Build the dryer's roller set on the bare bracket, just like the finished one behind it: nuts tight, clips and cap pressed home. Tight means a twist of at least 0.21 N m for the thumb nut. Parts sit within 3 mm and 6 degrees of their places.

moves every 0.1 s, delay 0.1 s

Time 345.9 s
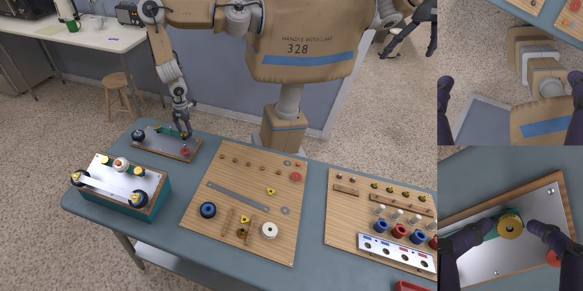C545 R464679447500600500586500449037t500473646i500527646e446566476 L646577423500600500401500489126t500575646i500426647e689511457

R501499501500452500500
R501499501500453500500
R501499501499453500500e500501501
R501499502499452500500 Le500498498
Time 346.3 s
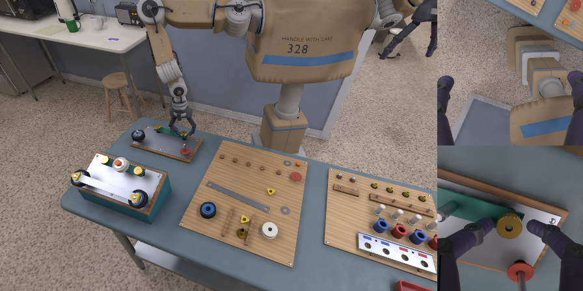C545 R463680446500600500598500518037t500473646i500527646e446565476 L646577423500600500401500489126t500575646i500426647e689511457

R501498501500452500500e500501500
R501498501500452501500
R501499501500453501500
R500498501500453500500
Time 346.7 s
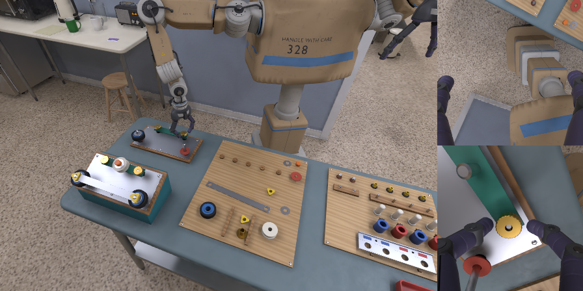C545 R464679446500600500568500573037t500473646i500527646e446565475 L646577423500600500401500489126t500575646i500426647e689511457

R500498501500453500500
R501499502500452500500
R501499502500452500500
R501498501500453500500
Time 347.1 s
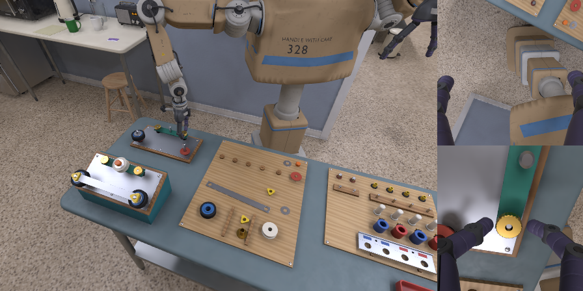C545 R463679446500600500494500600037t500473646i500527646e446565475 L646577423500600500401500489126t500575646i500426647e689511457

R501498501499454500500e500501502
R501499501499453500500 Le501497497
R500498501500452500500e500501500
R501498501500454500500 Le501499498
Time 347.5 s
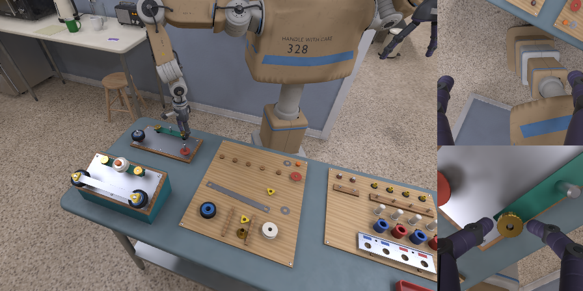C545 R464679446500600500437500577037t500473646i500527646e446564474 L646577423500600500401500489126t500575646i500426647e689511457

R502499501500462500500e500502501
R501499501500473500500 Le500498498
R501499501500486500500
hold
